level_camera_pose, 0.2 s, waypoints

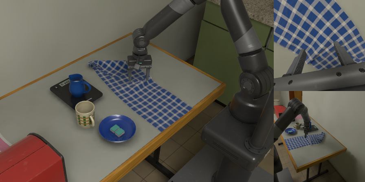R 54 996 1244, 1 100 -1, -99 1 -12, 72. Camera 1077, 3 66 75, 100 -5 0
R514749561501600499401501488072

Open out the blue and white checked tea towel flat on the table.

R504749574501600499401501511046
